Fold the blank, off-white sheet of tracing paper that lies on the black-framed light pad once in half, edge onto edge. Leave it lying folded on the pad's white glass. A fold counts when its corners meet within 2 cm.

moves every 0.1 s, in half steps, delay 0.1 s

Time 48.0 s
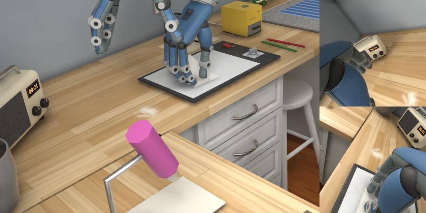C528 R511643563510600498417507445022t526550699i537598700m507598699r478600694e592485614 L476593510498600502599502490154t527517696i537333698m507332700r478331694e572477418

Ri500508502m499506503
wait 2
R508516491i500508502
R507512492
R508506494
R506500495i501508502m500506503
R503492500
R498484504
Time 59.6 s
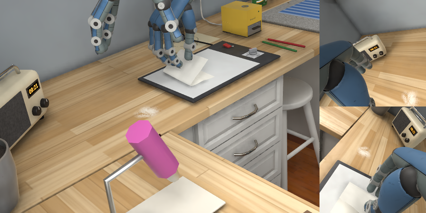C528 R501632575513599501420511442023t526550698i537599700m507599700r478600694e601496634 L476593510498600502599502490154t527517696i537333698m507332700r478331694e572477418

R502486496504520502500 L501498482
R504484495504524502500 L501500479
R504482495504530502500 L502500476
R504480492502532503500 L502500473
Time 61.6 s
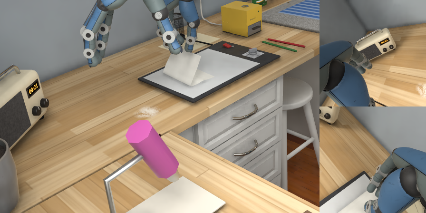C528 R504621571502600496413503549023t526550698i537599700m507599700r478600694e600467530 L474593491498600502599502490154t526517696i537333698m507332700r478331694e574476402

R507504492504532502500e458538512
R505502494504530502500e457532526
R506504491502532503500e454530535
R509506486502530503500e452532536
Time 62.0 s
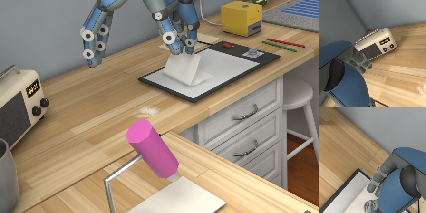C528 R505621570500600497425502566023t526550698i537599700m507599700r478600694e601469522 L474593490498600502599502490154t526517696i537333698m507332700r478331694e574476401

R511508484502530503500e451534535 L503500500
R509506483501526502500e449534536
R509506486501522502500e449534536
R507506487503516500500e449534539
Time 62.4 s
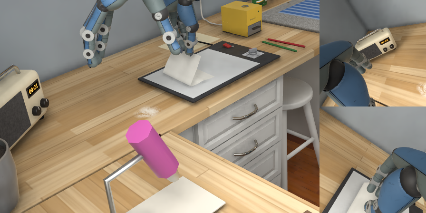C528 R506622568498600498439500579023t526550698i537599700m507599700r478600694e601470522 L474593490498600502599502490154t527517696i537333698m507332700r478331694e574476401

R507506490503510500500e447532543
Re448530544
hold
hold
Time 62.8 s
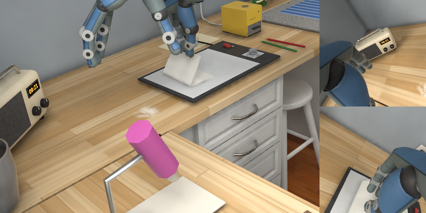C528 R507622567497600500444498583023t526550698i537599700m507599700r478600694e600470522 L474593490498600502599502490154t527517696i537333698m507332700r478331694e574476401

R503502498497500500500
hold
hold
Rt500502500i500499500m500499500r500499500
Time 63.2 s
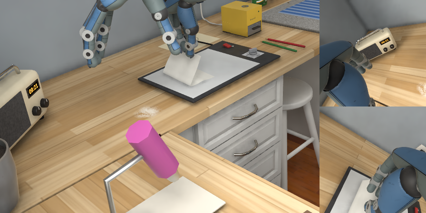C528 R507622567498600500444499583023t526550698i537599700m507599700r478600694e600470522 L474593490498600502599502490154t527517696i537333698m507332700r478331694e574476401

R501500494500500503500t501502500r500495500
R497500490t501506498i500497499m500498499
R495500486t500502500i500499500m500499500e453534534
R492502483t500506498i500497499m500498499e450532543
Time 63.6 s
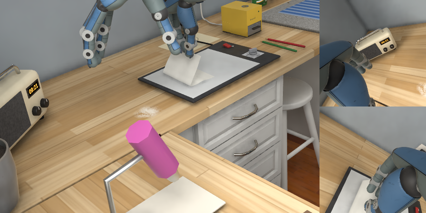C528 R506622566497600499444499583020t527553698i537598700m507598700r478596694e600470522 L474593490498600502599502490154t527517696i537333698m507332700r478331694e574476401

R492504483t500508498i499495499m500497499e446532551
R491504482t500501500i500497500m500497500e444532555
R490504480t500499500i500501500m500500501e444532558
R487506477t500502500i500499500m500499500e441534558
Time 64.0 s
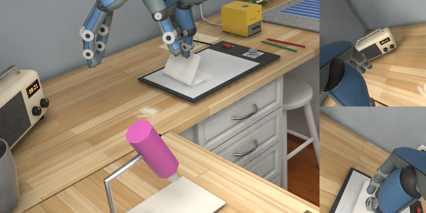C528 R505623564497600500444498583009t527560696i537594699m507595699r478595694e599470523 L474593490498600502599503490154t527517696i537333698m507332700r478331694e574476401

R487508477t500499500i500501500m500501500e438538557
R487512477t500503499i500497499m500498499e437542556
R487514477498498501500t501506498i500495499m500497499e438544554
R491518482t500498501i500501501m500501500e437548553
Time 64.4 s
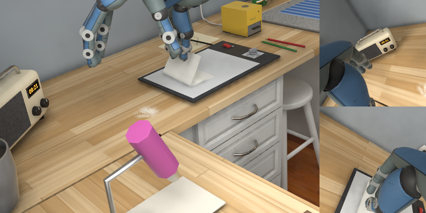C528 R502623561497600500444498583010t527559697i537594699m507595699r478595694e597471526 L474593490498600502599503490154t527517696i537333698m507332700r478331694e574476401

R493520485t500501500i500501500m500501500e437550553
R496522488t500504499i500499499m500499500e438550550
R498524491t500495502i500501501m500499501e438552550
R502526493t499494502e438552550
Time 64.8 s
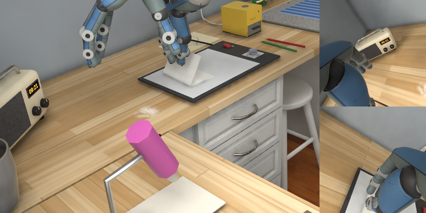C528 R501627559497600499444499583004t527563696i537592698m507594699r478595694e594473529 L474593490498600502599503490154t527517696i537333698m507332700r478331694e574476401

R505526496e440552550
R508524501e443548551
R514520505t500499500e446546551
R518520507e449544552
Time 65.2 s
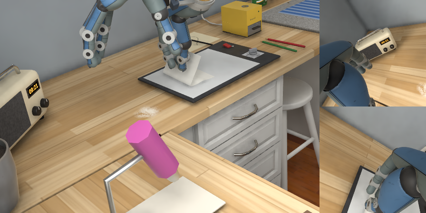C528 R501631559497600499444499583013t526556698i537594700m507594700r478595694e592474532 L474593490498600502599503490154t527517696i537333698m507332700r478331694e574476401

R519520508e450542550
R519520508e450544553
R519520508e450542553
R519520508e451542555
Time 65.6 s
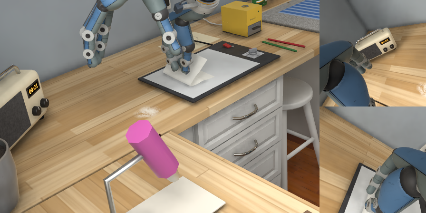C528 R503633560496600499444499583013t526555698i537594700m507594700r478595694e591475534 L474593490498600502599503490154t527517696i537333698m507332700r478331694e574476401

R519520508e451544555
R518520507e450544556
R516520508e450546556
R515522506e448548557
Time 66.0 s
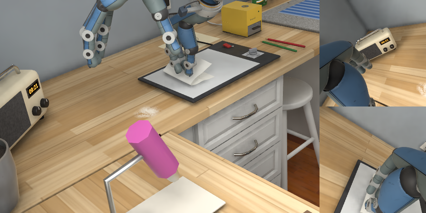C528 R506636562496600499444499583013t526555698i537594700m507594700r478595694e590475536 L474593490498600502599502490154t527517696i537333698m507332700r478331694e574476401

R515522506e449548559
R512520503e450548560
R510516503e452548562
R508514501e453548561
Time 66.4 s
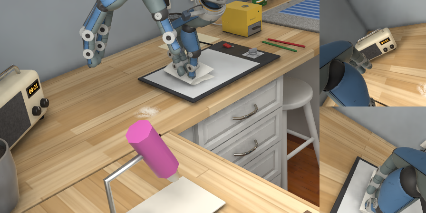C528 R508640563497600499444499583013t526555698i537594700m507594700r478595694e587477541 L474593490498600502599503490154t527517696i537333698m507332700r478331694e574476401

R507512502e454548562
R507512500e455548560
R507510500e457548553
R506508501e459546542
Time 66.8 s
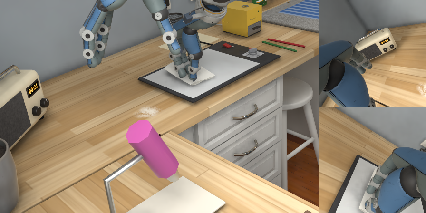C528 R508641563496600499444499583013t526555698i537594700m507594700r478595694e585478545 L474593490498600502599503490154t527517696i537333698m507332700r478331694e574476401

R506506501e463544533
R504504499e465544529
Re466544528
hold
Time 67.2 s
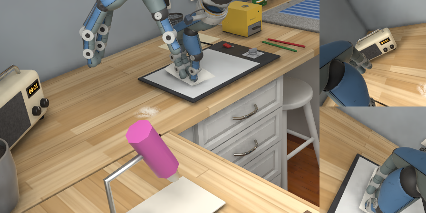C528 R509642564497600499444499583013t526555698i537594700m507594700r478595694e585478546 L474593490498600502599503490154t527517696i537333698m507332700r478331694e574476401

hold
hold
R505504496501502502500
R509512496502504503500
R511518494502506503500
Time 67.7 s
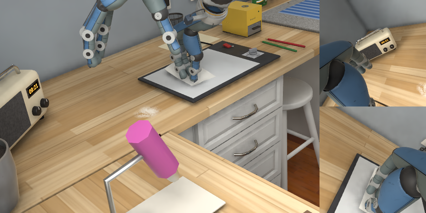C528 R509642564496600499445499583013t526555698i537594700m507594700r478595694e585478546 L474593490498600502599502490154t527517696i537333698m507332700r478331694e574476401

R509520496
R506520498
hold
R504516499
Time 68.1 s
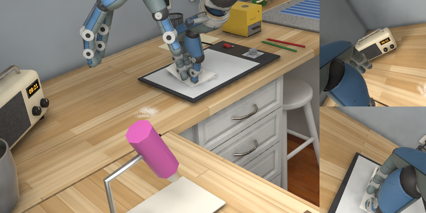C528 R509643563495600500447498584012t526557697i537594700m507594700r478595694e584479544 L474593490498600502599503490154t527517696i537333698m507332700r478331694e574476401

R504514499t501498501
R504512499
hold
R504512502t501494501i500503499m500503500r500503500
R502512503t502493501i500504499
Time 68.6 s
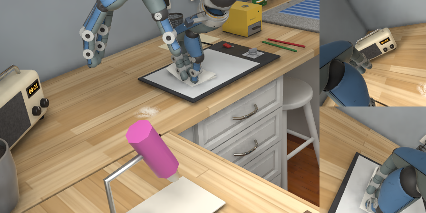C528 R509643563495600499447498585012t526557698i537594700m507594700r478595694e585479544 L474593490498600502599502490154t527517696i537333698m507332700r478331694e574476402

R502512506t502490501i500506500m500505500r500505500
R501512504t502490501m500504500r500504500
R501512504t502487501i500505501m500506500r500506500
R501512504t501488501i500503500m500504500r500504500
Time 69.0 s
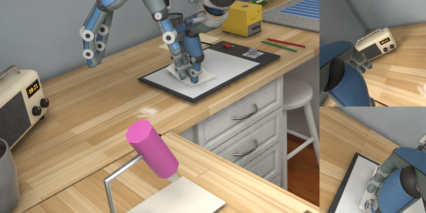C528 R509643564495600500447498585022t526551697i537600700m507599700r478600694e584479545 L474593490498600502599503490154t527517696i537333698m507332700r478331694e574476401

R501512504t501485501i500505500m500505500r500505500
R501512504t501486501i500506500m500504500
R500512503t501484501i500508500m500506500r500505500
R501512502t501485502i500507500
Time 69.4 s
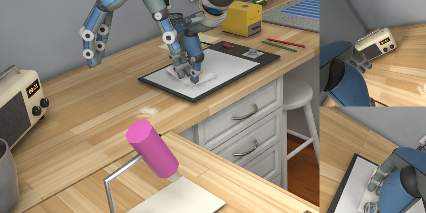C528 R508644565495600500447498585034t527545697i537604700m507604700r478605694e584480545 L474593490498600502599503490154t527517696i537333698m507332700r478331694e574476401

R501512502t501483502i500509500m500506500r500506500
R501514502i500505500
R501514502t502482501i500503500m500505500r500505500
R503514500t502483501
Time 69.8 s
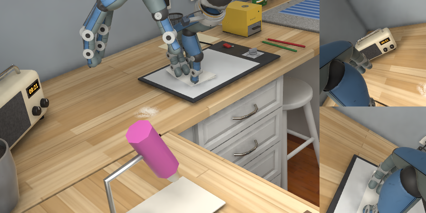C528 R507643567495600500447498585049t526538697i537614699m507611700r478612694e584480547 L474593490498600502599503490154t527517696i537333698m507332700r478331694e574476401

R503514500t502481501i500503500m500505500r500505500
R503514500
R503514500t501481501i500506500m500506500r500506500
R502514499t501482501m500504500
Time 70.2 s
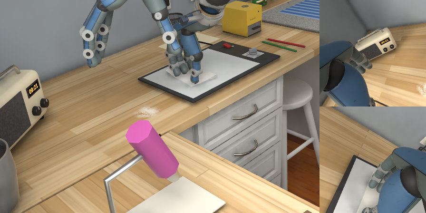C528 R506644568496600500447498585058t527531697i537615699m507616700r478617694e583480547 L474593490498600502599503490154t527517696i537333698m507332700r478331694e574476401

R503514500t501480501i500506500m500507500r500505500
R503514500
R503514500t502479500i500505500m500507500r500505500
R502516499t501481500m500503500
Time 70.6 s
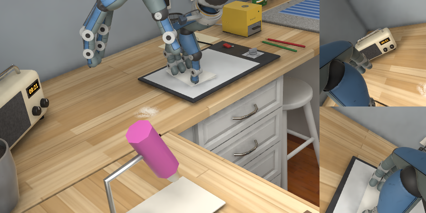C528 R506643569496600499447498585071t527525697i537622699m507622699r478622694e583480548 L474593490498600502599503490154t527517696i537333698m507332700r478331694e574476401

R502514499t501480500i500506500m500504500r500506500
R502514499t501482500i500505500m500503500
R503514500t501480500i500508500m500508500r500506500
R503514500
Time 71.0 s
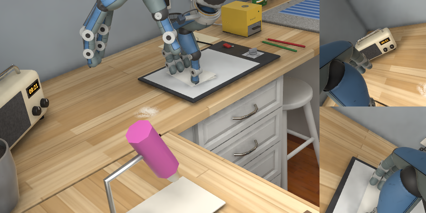C528 R505644571496600499447498585084t526517698i537627699m507626699r478628694e583480550 L474593490498600502599503490154t527517696i537333698m507332700r478331694e574476401

R504514499t502482499i500505500m500509500r500505500
R504514499
R504514499t502482499i500506501m500507501r500505500
R501514502i500508500m500506501
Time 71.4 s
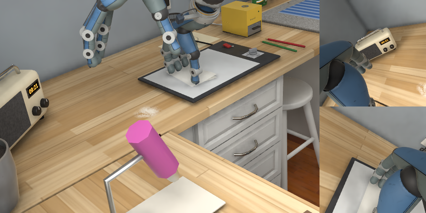C528 R504644571496600499447499585095t527512698i537631699m507633699r478633694e583480550 L474593490498600502599503490154t527517696i537333698m507332700r478331694e574476401

R501514502t501484499i500510500m500508501r500506500
R502514503t501485499i500507500m500510501
R501512504t501483499i500511500m500515501r500505500
R502514503i500503500m500513501
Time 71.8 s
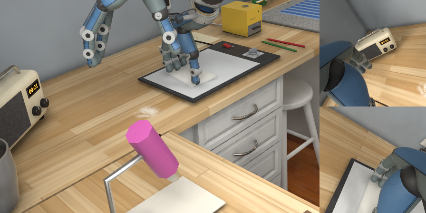C528 R503644573496600500447498585109t527504698i537641700m507637699r478640694e582481551 L474593490498600502599503490154t527517696i537333698m507332700r478331694e574476401

Rt500490499i500501500m500504501r500500499
R502512503t499511501i500497500m500497501r500493500
Rt499521502i500494500m500495501
R502512503t499525502i500493500m500494500
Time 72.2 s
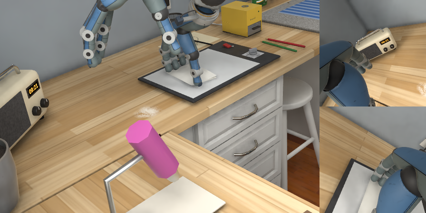C528 R503644573495600501447497585120t527494697i537640700m507639699r478638694e582481549 L474593490498600502599503490154t526517696i537333698m507332700r478331694e574476401

L504500502
L504500502
Rt500514501m500495500r500498500
Rt500510500i500501500
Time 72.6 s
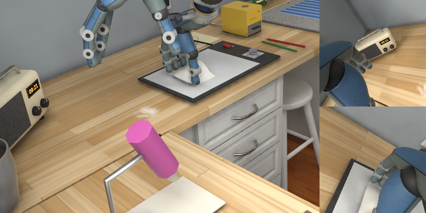C528 R503644573496600500447498585106t526504698i537634700m507638699r478635694e582481551 L474593490498600502599502490154t527517696i537333698m507332700r478331694e574476401

Rt500507500
Rt500505500m500496500r500498500
hold
Rt501504500
Ri500502500
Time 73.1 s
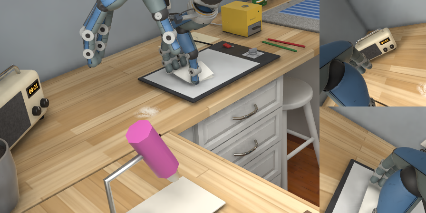C528 R503644573496600500447498584105t526505698i537635700m507637699r478632694e582481551 L474593490498600502599502490154t527517696i537333698m507332700r478331694e574476401

R504512499t500503500r500499500
R504508499
R504504499
R503500498
R502492496 L504500502
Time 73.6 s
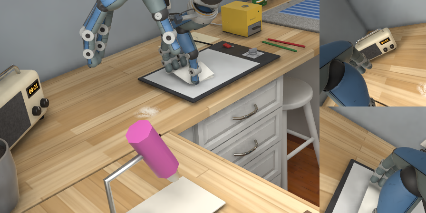C528 R503644573496600500447498585106t526505698i537636700m507637699r478631694e582481550 L474593490498600502599502490154t527517696i537333698m507332700r478331694e574476401

R499486496
R498478494m500498500r500499500
R495474494
R495472494t500501500i500499500r500498500
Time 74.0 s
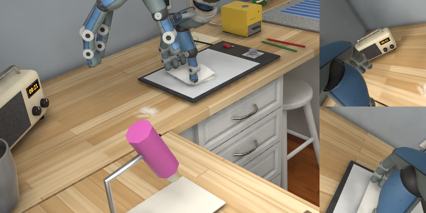C528 R502641573495600500447497585101t526508698i537636700m507634699r478631694e583480550 L474593490498600502599502490154t527517696i537333698m507332700r478331694e574476401

R494470492
R493470490m500499500
R493468490500500500500t500499500i500506500m500508500r500513500
R493466490e474528542
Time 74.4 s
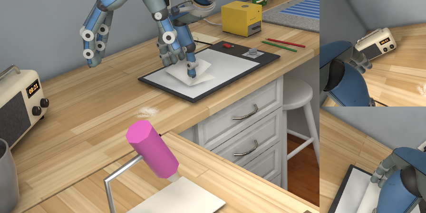C528 R501637572495600500447497585100t526508698i537636700m507633699r478629694e585477551 L474593490498600502599502490154t527517696i537333698m507332700r478331694e574476401

R492466493e474528545
R494466492
R495468494
R495470494
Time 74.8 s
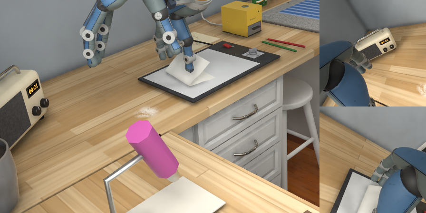C528 R500631571495600501447497585108t526508698i537641700m507641699r478642694e587473553 L474593490498600502599502490154t527517696i537333698m507332700r478331694e574476401

R496472495
R498474494
R499478496
R502480496
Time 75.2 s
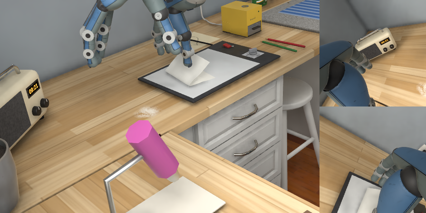C528 R499627570496600501447497585108t526508698i537641700m507641699r478642694e589472554 L474593490498600502599502490154t527517696i537333698m507332700r478331694e574476401

R503486498
R503490498
R502494499
hold
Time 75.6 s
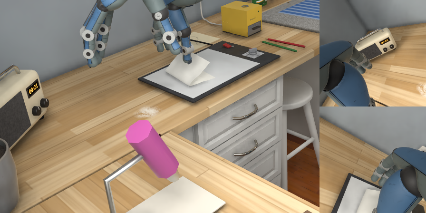C528 R499624570496600500447497585108t526508698i537641700m507641699r478642694e590470555 L474593490498600502599502490154t527517696i537333698m507332700r478331694e574476401

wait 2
Rt500503500m500499500
R502500499t500507500i500496500m500495500r500496500
R501502502t500511500i500491500m500491500r500492500
R498502504t500511500i500489500m500488500r500489500
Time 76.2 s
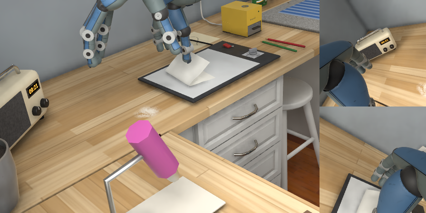C528 R499624570496600500447497585101t526512698i537640700m507638699r478640694e590470555 L474593490498600502599502490154t527517696i537333698m507332700r478331694e574476401

R496504508500502500500i500489500m500488500r500489500
R496506511t500510500i500488500m500489500r500488500
R495508514t500501500i500499500m501500500r500494500
R494512515500502500500t500505500i500498500m501500500r500495499e450562533
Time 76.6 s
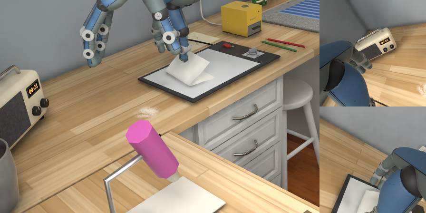C528 R498624572496600501447497585079t526522698i537627700m507625699r478628694e589470556 L474593490498600502599503490154t527517696i537333698m507332700r478331694e574476401

R492512516501502502500t500503500i500494500m500494500r500494499e450564533
R492514519501504502500t500511500i500488500m500488500r500488500e448566534
R492516519t500511500i500488500m500488500r500488500e449566529
R495520519500504500500t500511500i500487500m500488500r500488500
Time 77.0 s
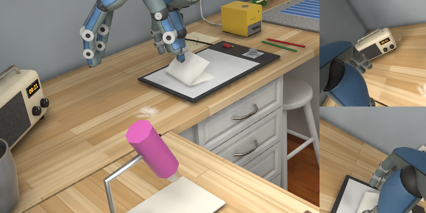C528 R496626574496600501449497586066t526527698i537620700m507619699r478619693e588472558 L474593490498600502599503490154t527517696i537333698m507332700r478331694e574476401

R497522515t500509500i500487500m500488500r500488500
R498524514501504502500t500509500i500487500m500488500r500488500
R500524513501504502500t500510500i500487500m500488500r500488500
R501526512501504502500t500510500i500494500m500490500r500495500
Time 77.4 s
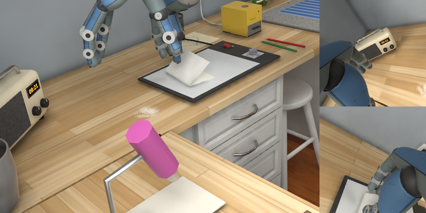C528 R495629577497600501450498587038t527540698i537604700m507604699r478603694e585475560 L474593490498600502599503490154t527517696i537333698m507332700r478331694e574476401

R502528509501504502500t500511500i500494500m500495500r500496500
R503528508501504502500t500501500m500499500r500498500
R505528506500504503500t500504499i500493499m500498500r500492500
R508526507t500501500i500498500m499500500r500498500
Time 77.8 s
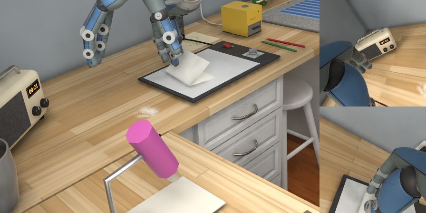C528 R495634579497600501453497588018t527551698i537595700m507596700r478596694e583478559 L474593490498600502599503490154t527517696i537333698m507332700r478331694e574476401

R509526506500504500500t500506499i500497499m500498499r500495500
R511524504t500502500i500503500m500499500r500503500
R510522503500504500500t500502500i500498500r500498500
R510520503t500505499i500496499m500498500r500496500e460564523
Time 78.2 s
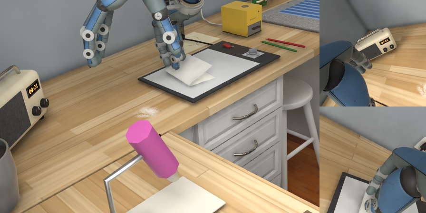C528 R496638580497600501455498589013t527554697i537592699m507594699r478591694e582480558 L474593490498600502599503490154t527517696i537333698m507332700r478331694e574476401

R510518503t500501500i500499500m500499500r500499500e461562525
R510516503501502502500i500503500m500501500r500504500
R510514503i500505501
hold
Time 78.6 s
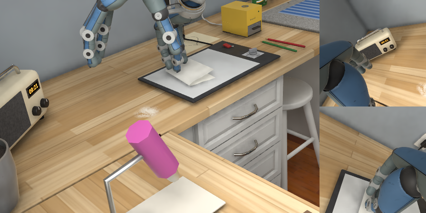C528 R497641581496600501456498590011t527556697i537592699m507594699r478593694e580482558 L474593490498600502599503490154t527517696i537333698m507332700r478331694e574476401

R504508499
hold
R503502498500500500500
hold
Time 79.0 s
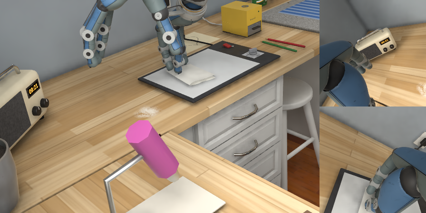C528 R498642581496600501457497590013t527555697i537594700m507595699r478595694e580483557 L474593490498600502599502490154t527517696i537333698m507332700r478331694e574476401

R503500498
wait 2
R502504499
R502512499
R501518502500500503500
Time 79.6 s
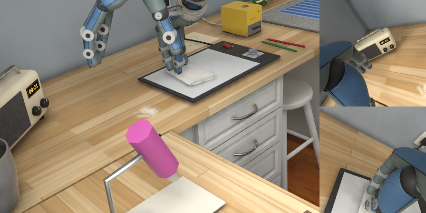C528 R498642582497600501457498590013t527555697i537594700m507595699r478595694e580483557 L474593490498600502599502490154t527517696i537333698m507332700r478331694e574476401

R503522500
R502522499
Rt500500501
hold
